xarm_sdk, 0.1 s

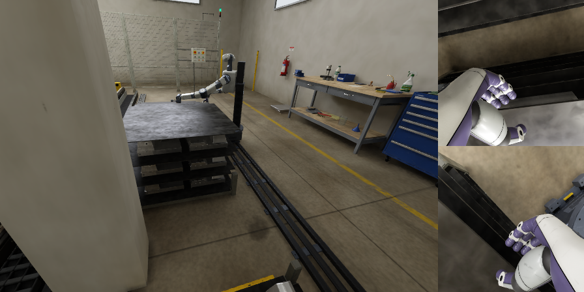R 474 -191 502, 62 49 -62, -48 -38 -79, 39, tips 15 20 124, 21 73 125, 4 73 125, -12 74 122, -28 76 109. L 701 417 559, 69 -47 -56, 46 -31 83, 42, tips 15 -18 124, 21 -76 125, 4 -76 125, -12 -76 122, -27 -78 109. Base. Camera -324 2665 1315, 15 -87 -47, -98 -20 4
right.set_servo_cartesian([474.2, -190.6, 501.9, -128.0, 0.0, -51.8])
right.set_gripper_position(343)
right.move_thumb(15.0, 19.6, 124.2)
right.move_index(21.2, 73.4, 125.3)
right.move_middle(3.9, 73.5, 125.1)
right.move_ring(-12.3, 73.7, 121.6)
right.move_little(-27.7, 76.1, 109.3)
left.set_servo_cartesian([700.7, 417.2, 559.3, 124.0, 0.1, 55.9])
left.set_gripper_position(376)
left.move_thumb(15.3, -18.3, 124.0)
left.move_index(21.5, -75.9, 125.2)
left.move_middle(4.0, -75.7, 125.5)
left.move_ring(-12.3, -75.8, 121.9)
left.move_little(-27.5, -78.5, 109.3)
base.move(0.0, 0.0, 0.0)

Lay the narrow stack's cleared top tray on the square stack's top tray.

right.set_servo_cartesian([492.6, -180.5, 500.5, -128.0, 0.0, -51.9])
right.set_gripper_position(298)
right.move_thumb(15.0, 22.2, 124.1)
right.move_index(21.2, 70.8, 124.8)
right.move_middle(3.9, 70.7, 125.1)
right.move_ring(-12.3, 71.0, 121.6)
right.move_little(-27.7, 73.6, 109.3)
left.set_servo_cartesian([700.3, 417.4, 559.2, 123.9, 0.1, 55.9])
left.move_thumb(15.3, -18.4, 124.1)
left.move_middle(4.0, -75.9, 125.5)
left.move_little(-27.2, -78.3, 108.8)
base.move(-0.1, 0.2, 0.0)
